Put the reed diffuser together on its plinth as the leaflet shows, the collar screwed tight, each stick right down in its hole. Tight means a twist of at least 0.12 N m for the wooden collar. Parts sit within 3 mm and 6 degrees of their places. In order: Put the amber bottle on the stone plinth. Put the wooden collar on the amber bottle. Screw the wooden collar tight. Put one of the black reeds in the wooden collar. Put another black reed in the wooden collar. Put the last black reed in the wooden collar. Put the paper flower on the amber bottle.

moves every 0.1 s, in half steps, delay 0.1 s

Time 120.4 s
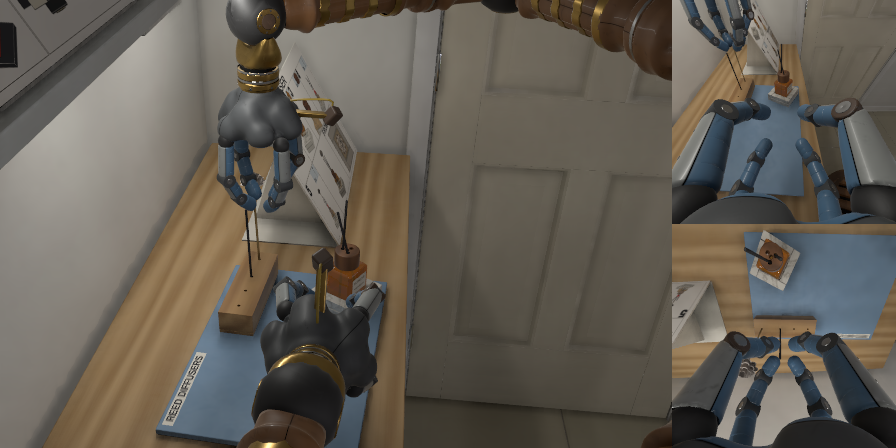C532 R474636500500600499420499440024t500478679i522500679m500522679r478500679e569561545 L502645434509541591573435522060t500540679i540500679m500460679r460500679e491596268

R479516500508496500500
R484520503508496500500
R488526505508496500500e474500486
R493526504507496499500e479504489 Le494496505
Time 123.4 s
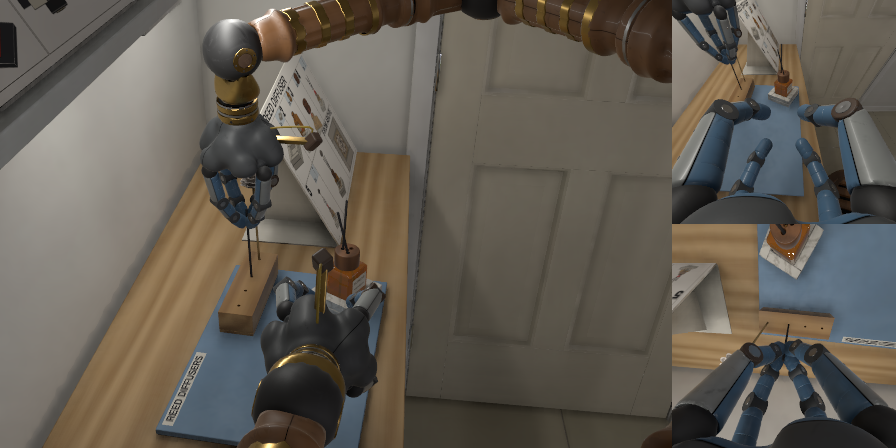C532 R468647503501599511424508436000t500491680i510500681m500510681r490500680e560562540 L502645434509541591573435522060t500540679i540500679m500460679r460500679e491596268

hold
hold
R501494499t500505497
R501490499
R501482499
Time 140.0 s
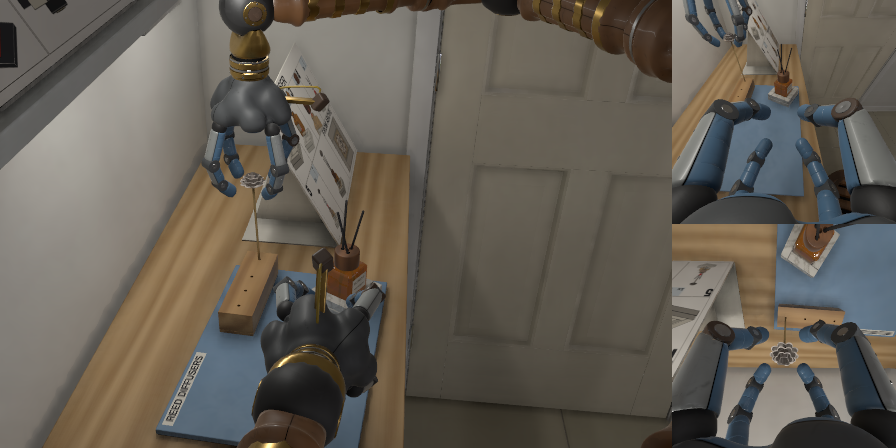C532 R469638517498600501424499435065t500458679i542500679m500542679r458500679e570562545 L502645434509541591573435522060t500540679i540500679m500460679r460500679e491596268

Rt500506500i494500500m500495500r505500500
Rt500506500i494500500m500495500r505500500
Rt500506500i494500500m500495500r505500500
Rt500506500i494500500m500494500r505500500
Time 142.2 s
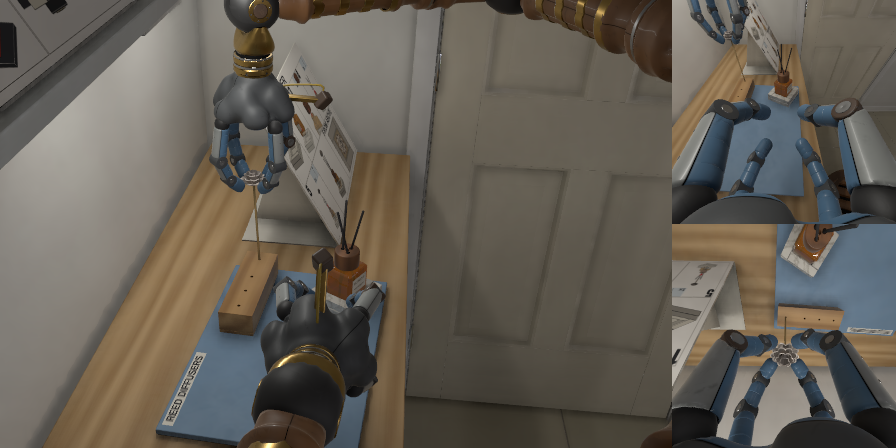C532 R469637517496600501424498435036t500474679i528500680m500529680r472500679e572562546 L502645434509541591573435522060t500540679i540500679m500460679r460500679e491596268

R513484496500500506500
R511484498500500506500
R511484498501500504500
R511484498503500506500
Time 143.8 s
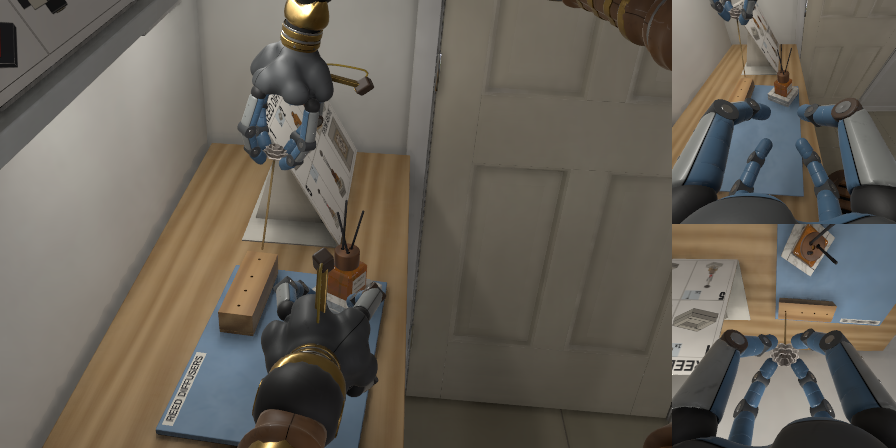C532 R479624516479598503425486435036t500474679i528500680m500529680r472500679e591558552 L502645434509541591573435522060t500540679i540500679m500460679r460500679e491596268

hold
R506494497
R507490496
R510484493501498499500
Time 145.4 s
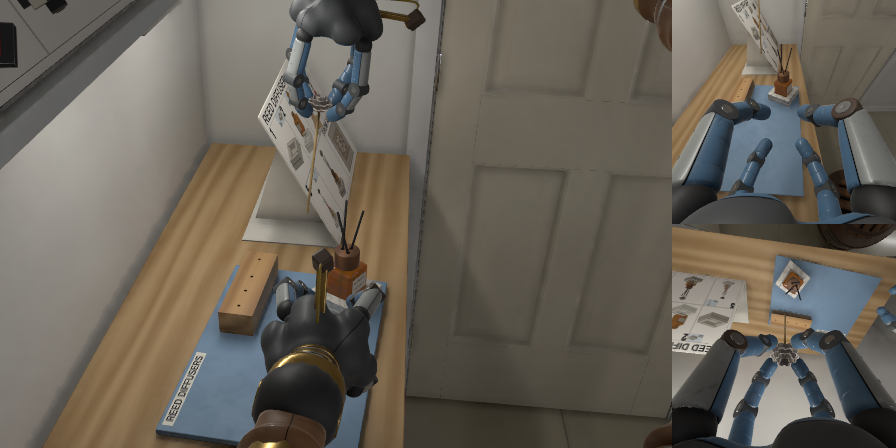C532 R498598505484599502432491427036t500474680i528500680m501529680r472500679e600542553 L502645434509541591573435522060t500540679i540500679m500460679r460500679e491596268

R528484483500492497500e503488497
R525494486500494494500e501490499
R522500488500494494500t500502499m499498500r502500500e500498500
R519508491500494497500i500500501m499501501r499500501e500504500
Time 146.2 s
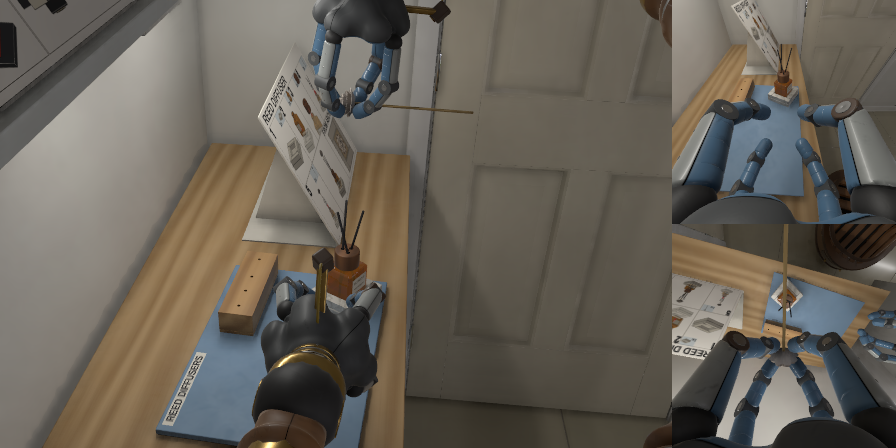C532 R507598501489599501441494420025t500479677i521500677m500523677r476500677e604541553 L502645434509541591573435522060t500540679i540500679m500460679r460500679e491596268

R506526497500494497500m500499500
R504524499500494497500
R503522497
R503516497501496499500
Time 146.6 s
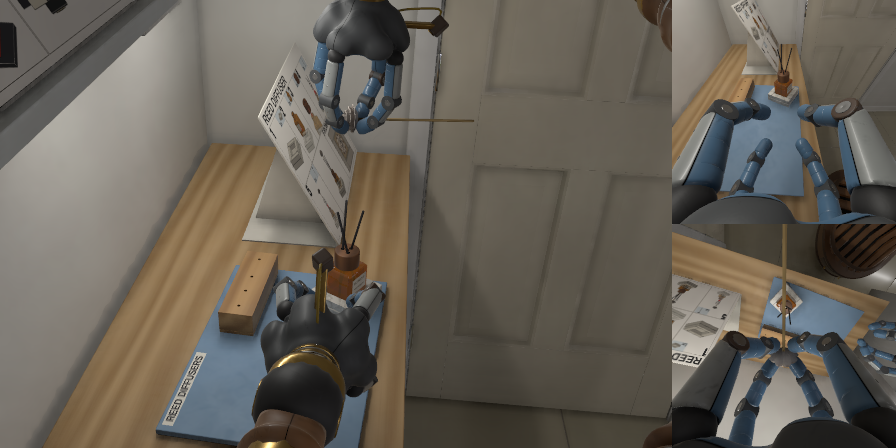C532 R508604501492600501444496417025t500479677i521500677m500523677r476500677e603544554 L502645434509541591573435522060t500540679i540500679m500460679r460500679e491596268

R503512497
R502506496
R502502496
R503500497
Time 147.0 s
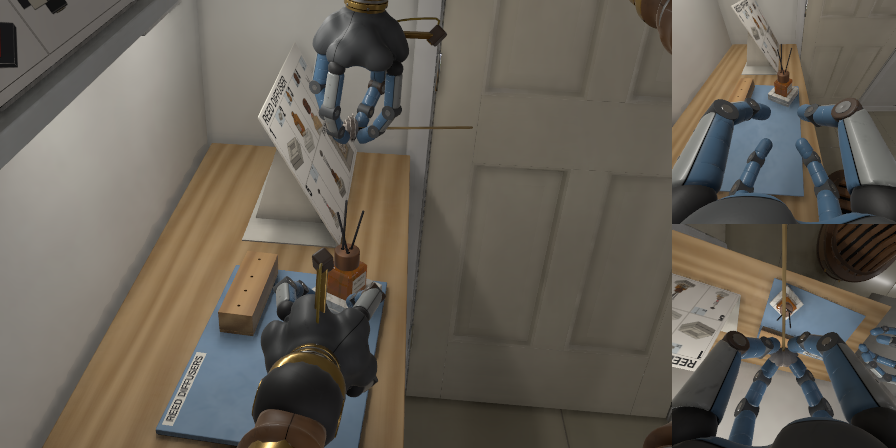C532 R508607501493600501446497416025t500479677i521500677m500523677r476500677e602546554 L502645434509541591573435522060t500540679i540500679m500460679r460500679e491596268

hold
hold
R503498497499498501500
R503498497498498504500
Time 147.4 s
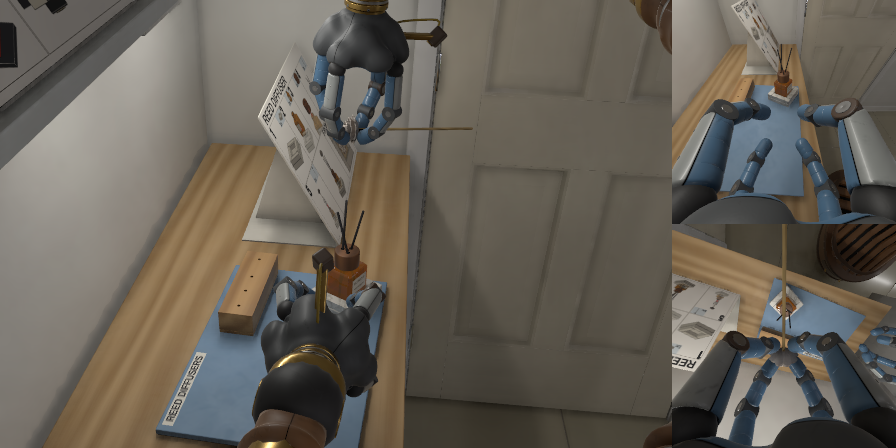C532 R508607501493600501446497416025t500479677i521500677m500523677r476500677e602546554 L502645434509541591573435522060t500540679i540500679m500460679r460500679e491596268

R503496497498500507500e513502502
R504496499498500510500
R504494499496498514500
R504494499494498517500
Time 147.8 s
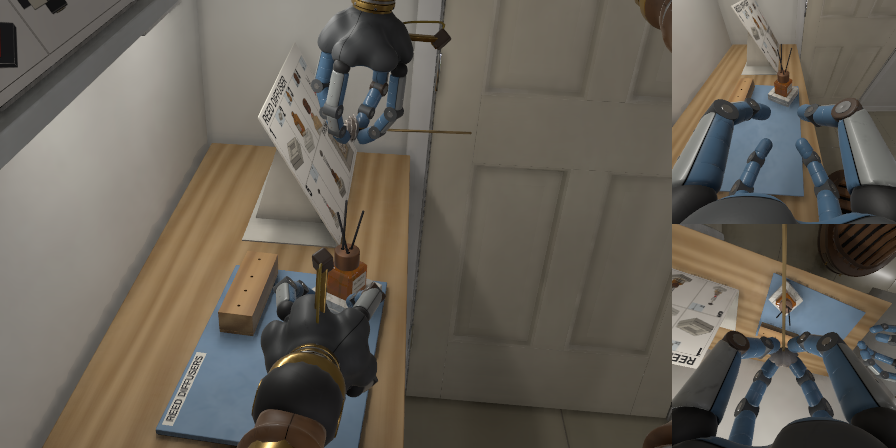C532 R508607501487599499447492416025t500479677i521500677m500523677r476500677e606547554 L502645434509541591573435522060t500540679i540500679m500460679r460500679e491596268

R504492499493498519500
R506490500495498524500
R506490497492498526500
R506492497490496531500
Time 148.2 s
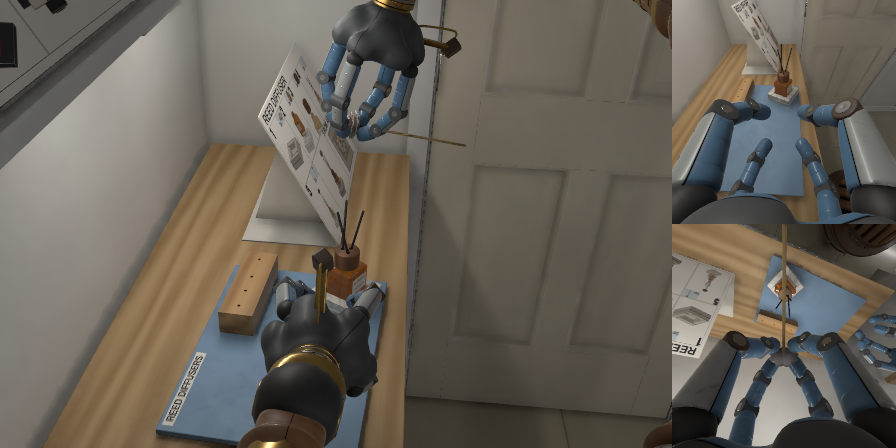C532 R508605501471596494451480415025t500479677i521500677m500523677r476500677e617554555 L502645434509541591573435522060t500540679i540500679m500460679r460500679e491596268

R506490497490496531500
R507490499491498529500e570564491
R504490499491498529500
R504490499490496531500
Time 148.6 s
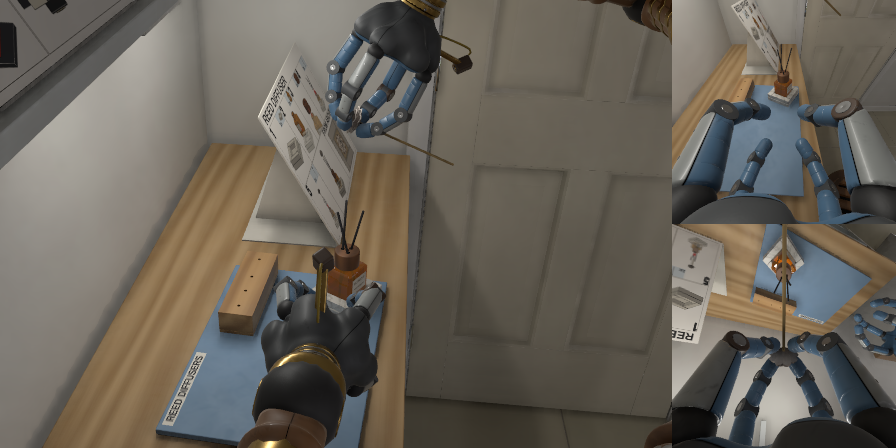C532 R509603501451586487459464416025t500479677i521500677m500523677r477500677e632568554 L502645434509541591573435522060t500540679i540500679m500460679r460500679e491595268

R504490499490496531500
R506490500490496531500
R504492499491498529500
R504492499491498529500t500501500i499500499m500499499r502500499
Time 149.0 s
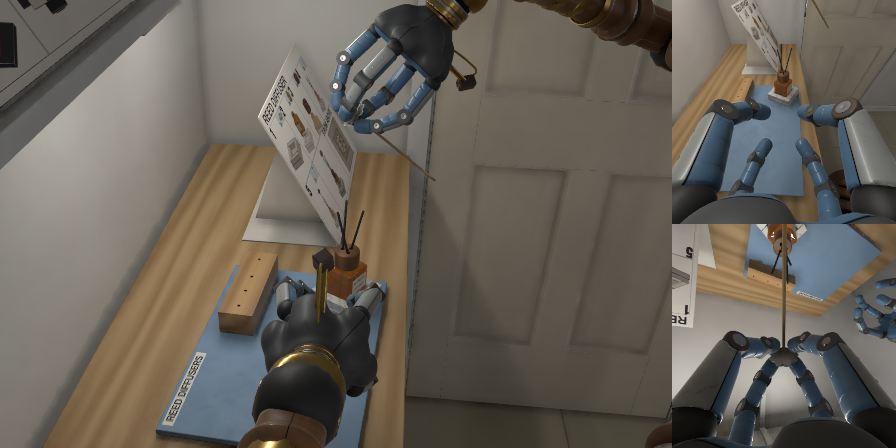C532 R509601501433571479471449419025t500479677i521500677m500523677r477500677e646586548 L502645434509541591573435522060t500540679i540500679m500460679r460500679e491595268

R504490499490496531500m500499500r501500500e546584453
R504492499491496532500
R504492499493498531500
R503492497491498529500t500501500i499500500m500498499r502500499
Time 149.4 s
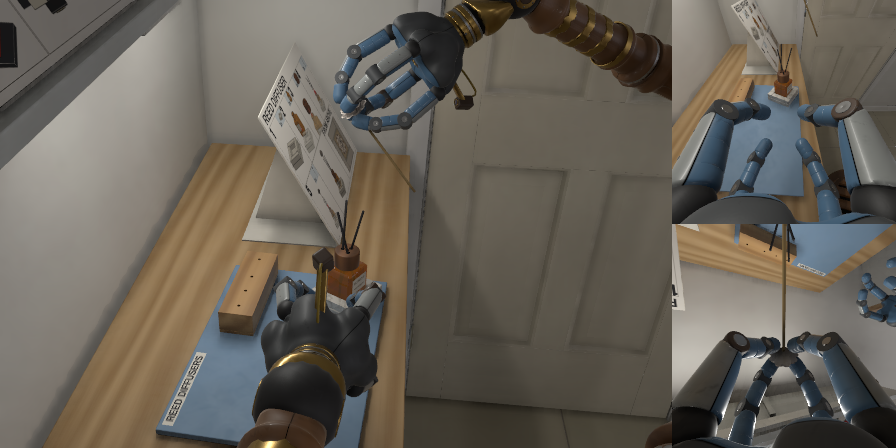C532 R509599501419552473486439422024t500479678i521500677m500523677r477500678e657605538 L502645434509541591573435522060t500540679i540500679m500460679r460500679e491595268

R503494497490498525500t500502500i498500500m500497499r503500499
R503494497492498521500t500502499r503500498e504574448
R503494497495498518500i499500500m500499500r501500500e482592438
R501494499496498517500t500501499e457608426
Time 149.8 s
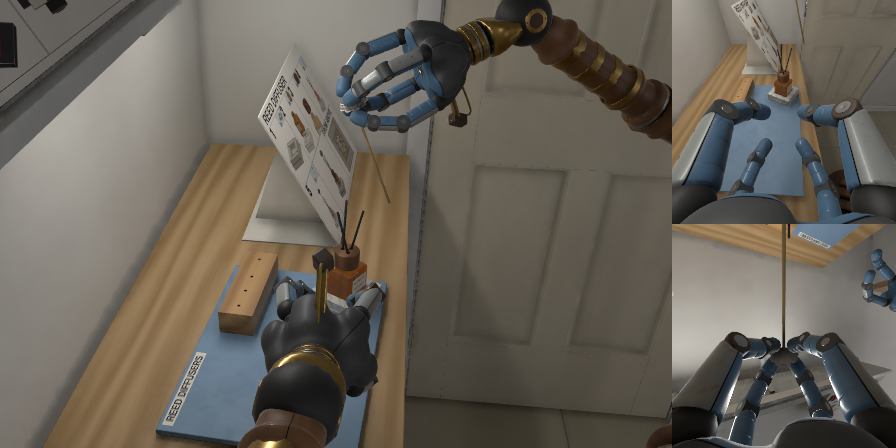C532 R509597501412535469499433426023t500480678i520500677m500522677r478500677e661623525 L502645434509541591573435522060t500540679i540500679m500460679r460500679e491595268

R500494497496498514500r501500500e440608419
R502496496495498513500i498501499m500498499r502500499e439592423
R502498496497498511500t500502500m500497499r503500499e448572434
R503498497498500513500m500498499r502500499e452562435
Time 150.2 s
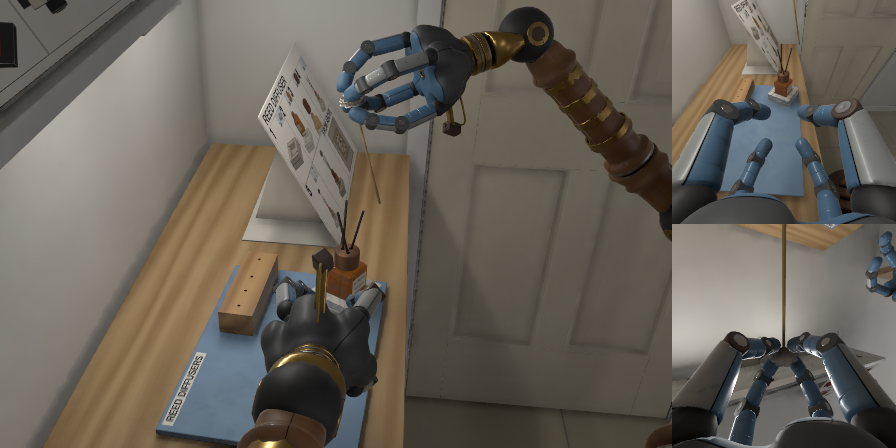C532 R509596501409524467508431428024t500479678i520500677m500522678r477500678e650645508 L502645434509541591573435522060t500540679i540500679m500460679r460500679e491595268

R501494499496500517500i499500499r501500499e443564419
R501492499493498519500t500501499e434564409
R502494496493498519500r502500499e434554412
R502496496495498518500i498500499m500497499e440542422
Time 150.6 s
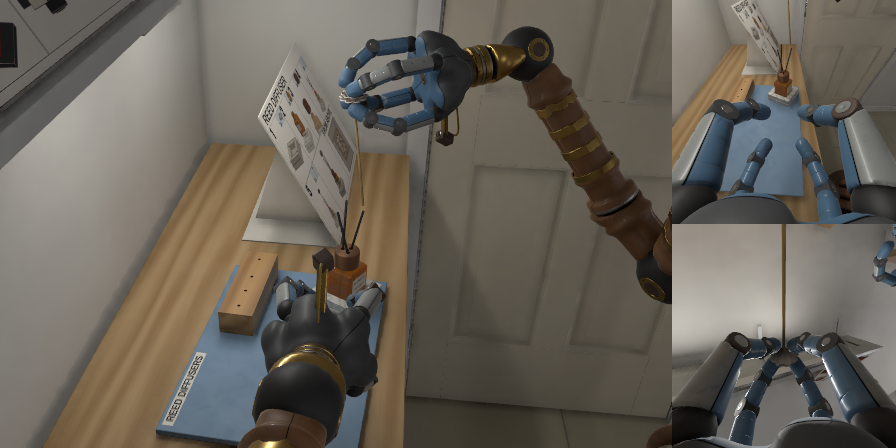C532 R509594501407510465518430431023t500480678i520500677m500522678r477500677e638660489 L502645434509541591573435522060t500540679i540500679m500460679r460500679e491595268

R501496499495498515500m500498499e452528441
R501496499497498511500i499500500r501500500e465518459
R501496499498500507500
R503498500498500504500e482506484
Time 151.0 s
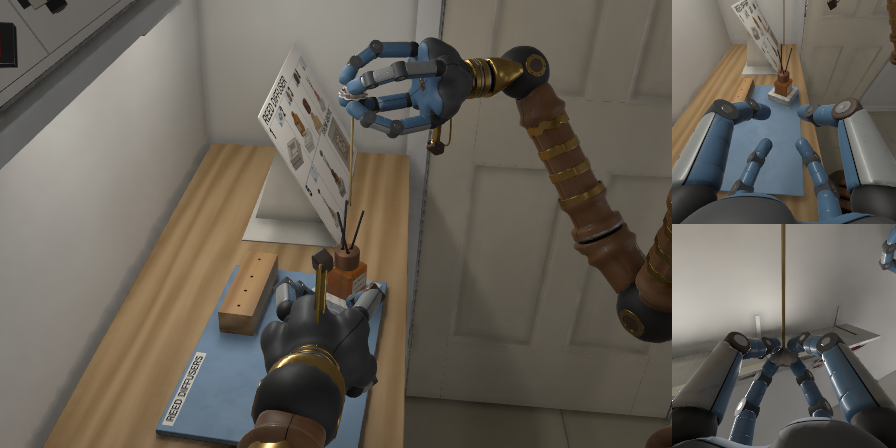C532 R509593500407499464526430433023t500480678i520500677m500522677r477500678e627667475 L502645434509541591573435522060t500540679i540500679m500460679r460500679e491596268

Re486504491
hold
hold
R501500499r502499499
R501504499e488504489
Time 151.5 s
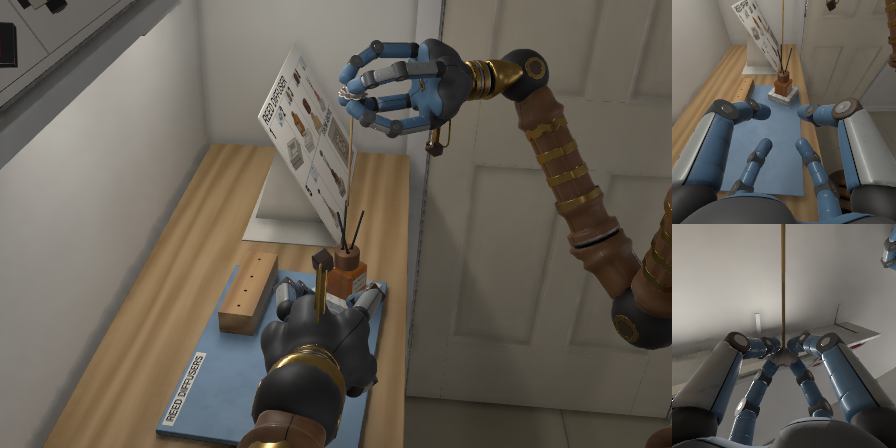C532 R509593501407498464527430434023t500480678i520500677m500522677r477500678e625668472 L502645434509541591573435522060t500540679i540500679m500460679r460500679e491596268

R501510499e477506478
R501516499r501500499e477508472
R504522499e479508468
R504524499e478508466
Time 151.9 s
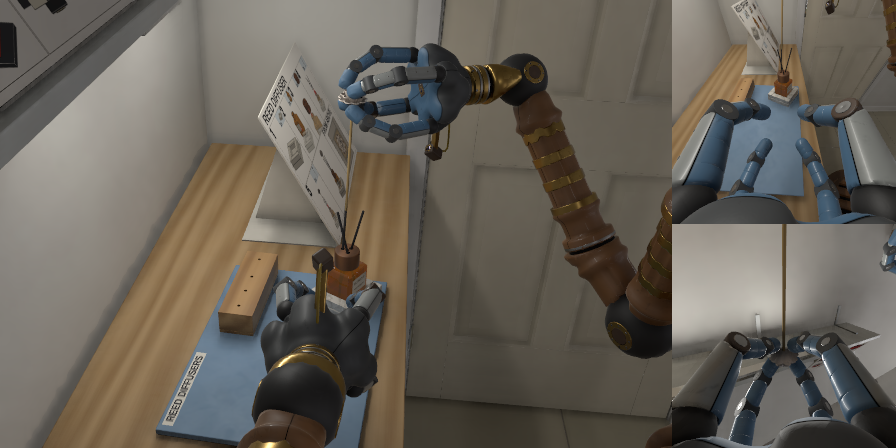C532 R508595500407498464527430434023t500479678i520500677m500522677r477500677e621669467 L502645434509541591573435522060t500540679i540500679m500460679r460500679e491596268

R503524500e479506468
R501524499r501500500e483504472
R501524499499498499500e486502475
R501524501e486502478
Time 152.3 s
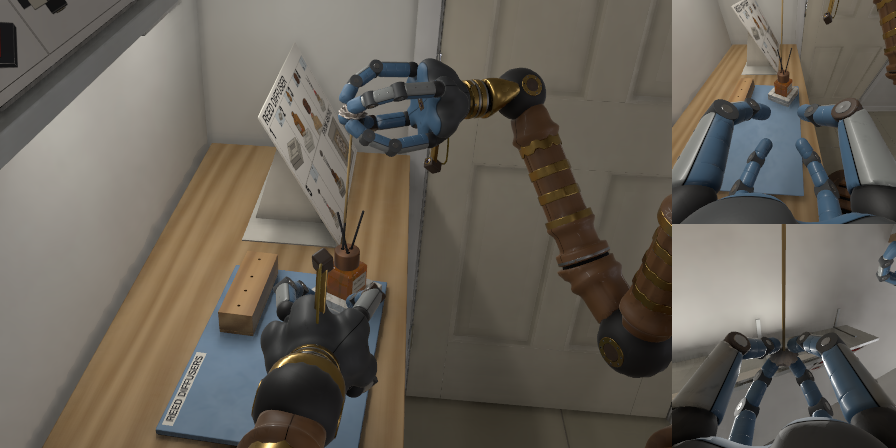C532 R509601500407498464527430434023t500479678i520500677m500522677r477500677e616671459 L502645434509541591573435522060t500540679i540500679m500460679r460500679e491596268

R501526501e487504477
R501524499
R503520500
R503518500
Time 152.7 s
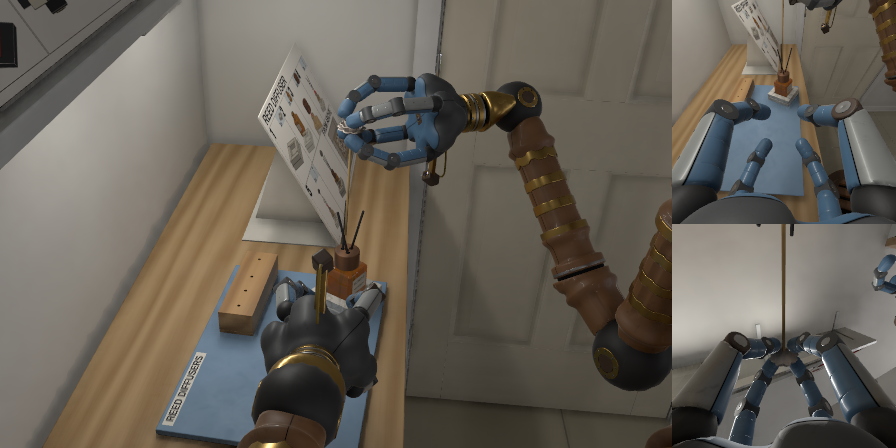C532 R509607500407498463527430434023t500479678i520500677m500522677r477500678e612672453 L502645434509541591573435522060t500540679i540500679m500460679r460500679e491596268

R504514499499500499500
R504508499
hold
hold
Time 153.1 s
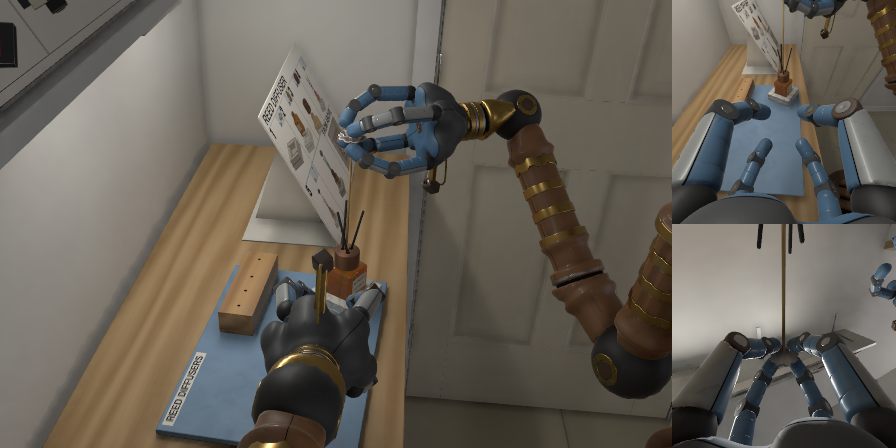C532 R509610500407498464527429435023t500479678i520500677m500522677r477500678e611672450 L502645434509541591573435522060t500540679i540500679m500460679r460500679e491596268

hold
R503502500
R503504500
R503506500
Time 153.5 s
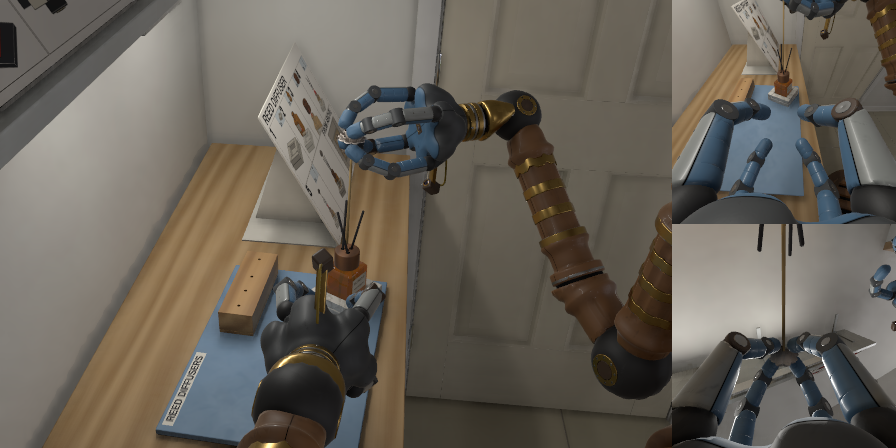C532 R509611500407498464527429435023t500479678i520500677m500522677r477500678e611672449 L502645434509541591573435522060t500540679i540500679m500460679r460500679e491596268

R503508500
R504508502
R504506502
hold
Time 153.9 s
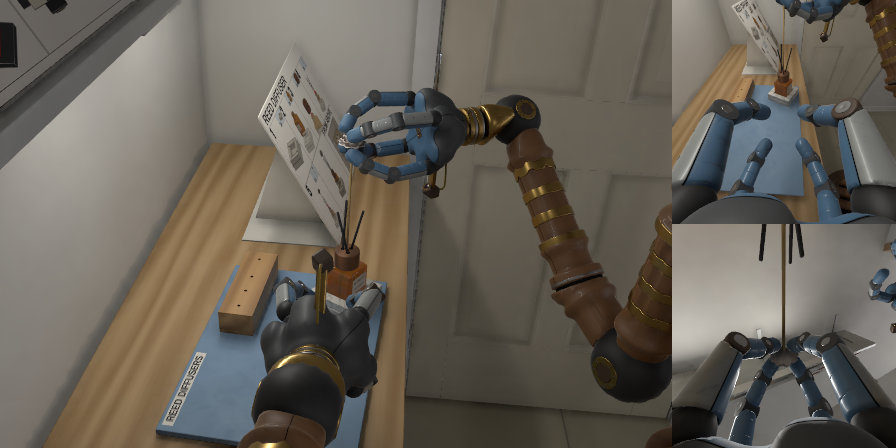C532 R509612501407498464527429435023t500479678i520500677m500522677r477500678e610672448 L502645434509541591573435522060t500540679i540500679m500460679r460500679e491596268

hold
hold
R503502500
R501504501
R503504500
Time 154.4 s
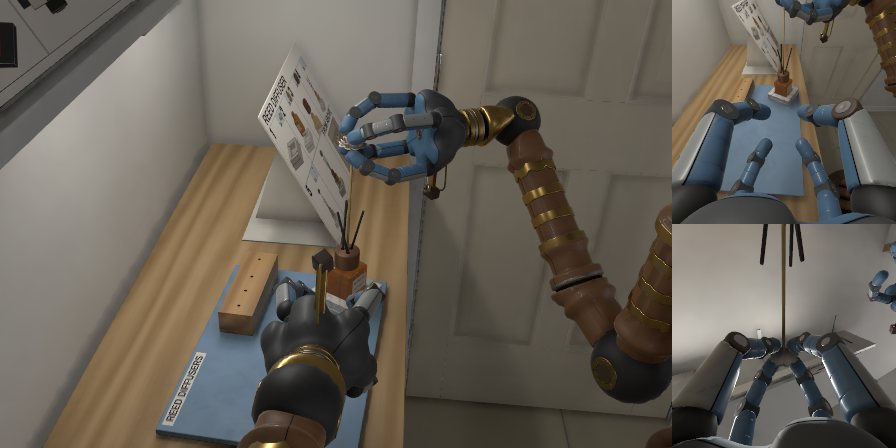C532 R509613501407498464527429435023t500479678i520500677m500522677r477500678e610672448 L502645434509541591573435522060t500540679i540500679m500460679r460500679e491596268

R503504500m499498499
R503504500
R503506500
R503506500m500498499
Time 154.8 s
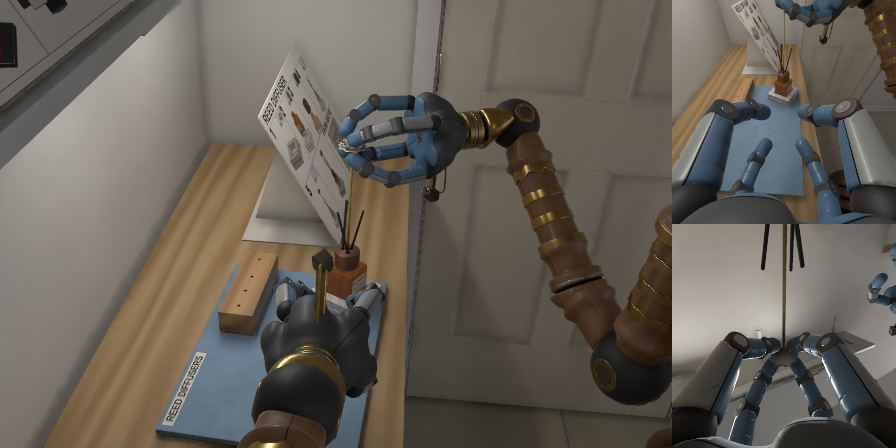C532 R509614501407498464527429435023t500479678i520500677m500522677r477500678e610672447 L502645434509541591573435522060t500540679i540500679m500460679r460500679e491596268

R503506500
R503508500
R501508501
hold
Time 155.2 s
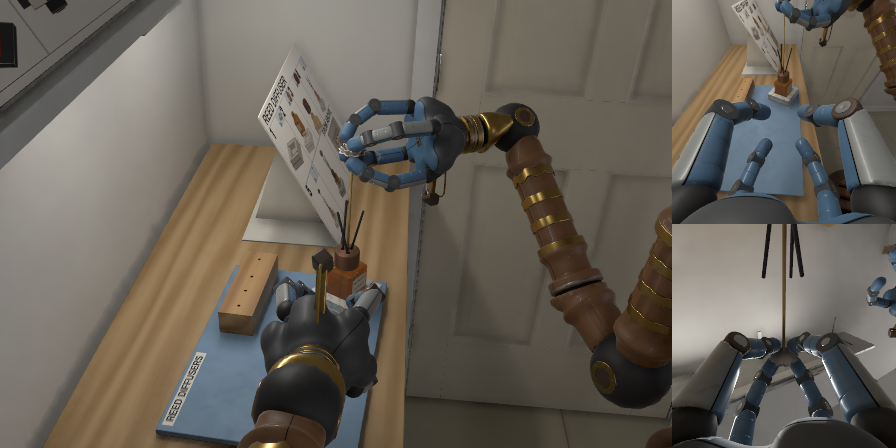C532 R509616501407498464527429435023t500479678i520500677m500522677r477500678e609672445 L502645434509541591573435522060t500540679i540500679m500460679r460500679e491596268

hold
hold
R504500499
R503504497
R501508499e503500494
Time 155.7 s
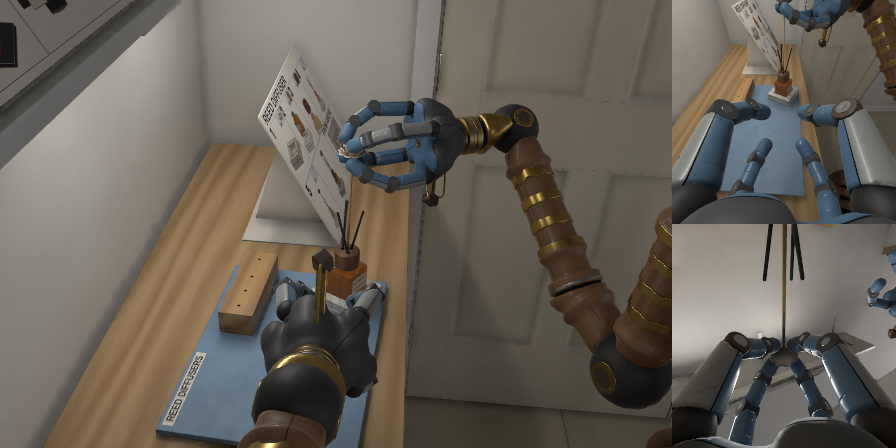C532 R509617501407498464527429435023t500479678i520500677m500522677r477500678e609672445 L502645434509541591573435522060t500540679i540500679m500460679r460500679e491596268

R501512499e505500493
R501516499
R501520499501500499500
R501520499
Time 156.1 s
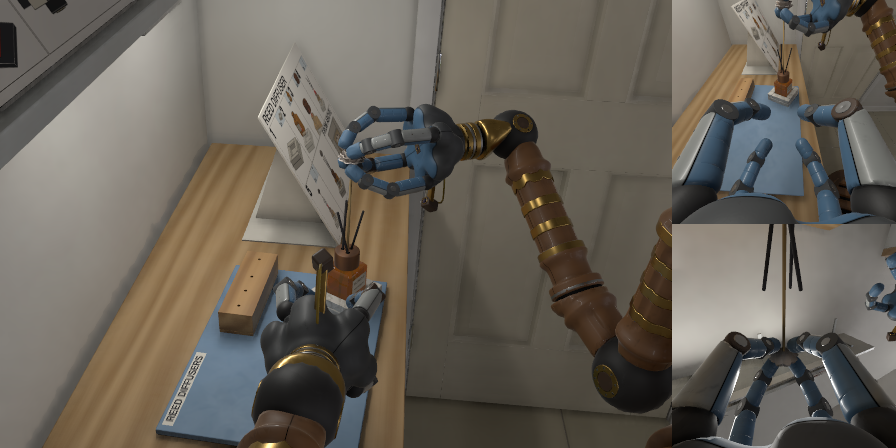C532 R509620501407498464527429435023t500479678i520500677m500522677r477500678e609672443 L502645434509541591573435522060t500540679i540500679m500460679r460500679e491595268

R500518500
R501518501501500499500m501498499
R503520500
R501520499
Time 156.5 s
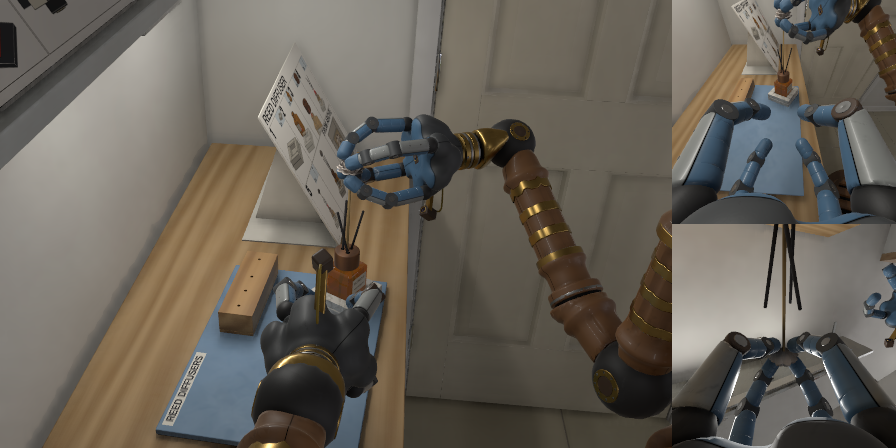C532 R509624501407499464526430434023t500479678i520500677m500522677r477500678e609672440 L502645434509541591573435522060t500540679i540500679m500460679r460500679e491595268

R500518497m500498499
R500516497501500499500
R501514499
R501508499
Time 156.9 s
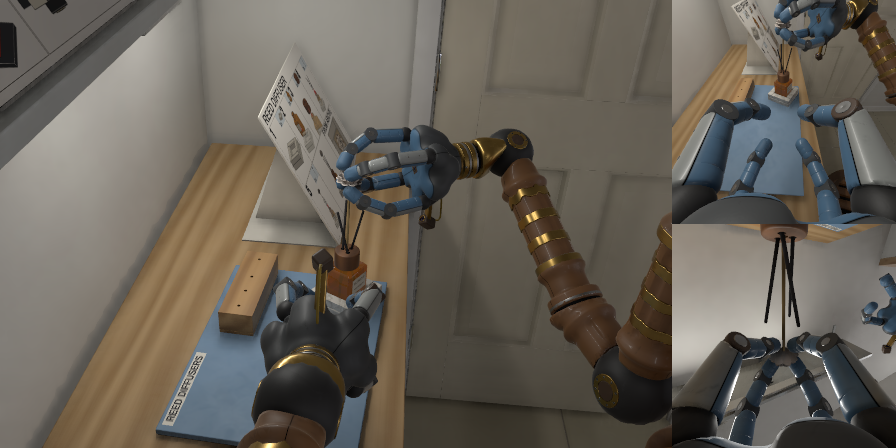C532 R508628500407500464526430434023t500479678i520500677m500522677r477500678e608671437 L502645434509541591573435522060t500540679i540500679m500460679r460500679e491595268

R503504500
hold
hold
hold
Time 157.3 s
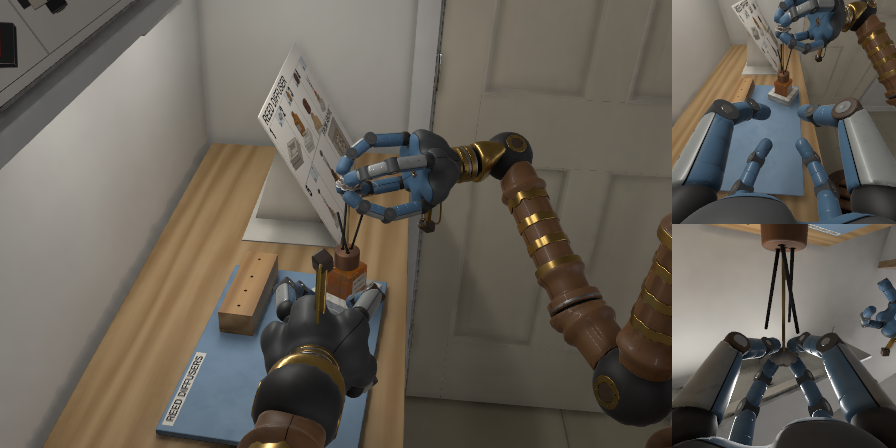C532 R508630500407500464526430433023t500479678i520500677m500522677r477500678e608671437 L502645434509541591573435522060t500540679i540500679m500460679r460500679e491595268

R500498500t500501500m500499500
R500496500t500499500i499500500m500499500r501500500
Ri501500500m500501500r499500500
R503496500m500500499
R503494500i501500500m500501500r499500500
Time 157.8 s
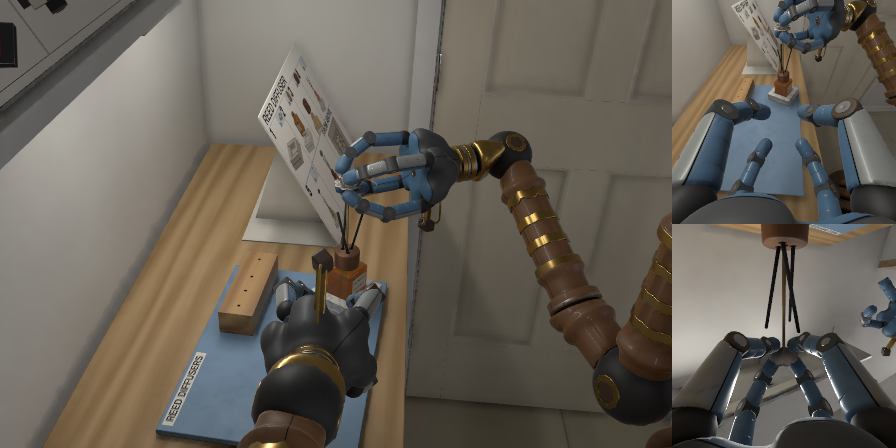C532 R508630500407500464526430433024t500479678i520500678m500522678r477500678e608671437 L502645434509541591573435522060t500540679i540500679m500460679r460500679e491595268

hold
R503496500t500493500i507500500m500506500r494500500
R503496500t500496500i504500500m500504500r496500500
R503496500t500491501i509500501m500509501r491500501
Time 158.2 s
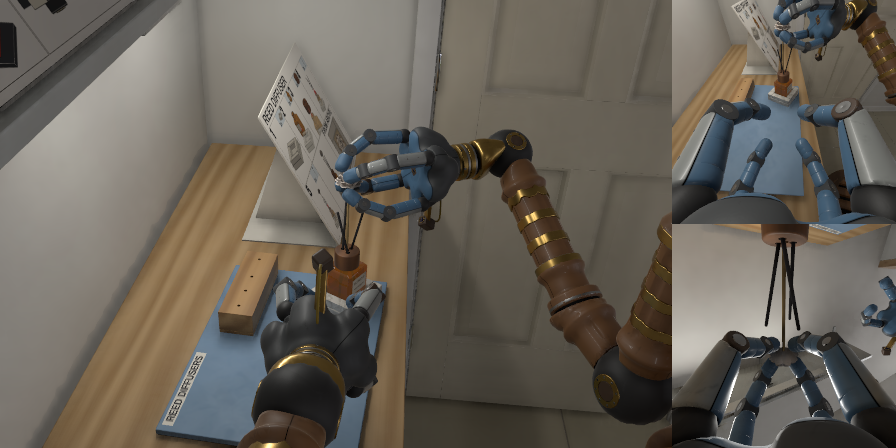C532 R508629500407500464526430433026t500478678i522500678m500523678r476500678e608671438 L502645434509541591573435522060t500540679i540500679m500460679r460500679e491595268

R501496499t500496501i505500501m500505501r495500501
R501496499t500491501i510500501m500509501r491500501
R503496500t500497500i504500500m500504500r497500500
R503496500t500493500i508500500m500508500r493500500
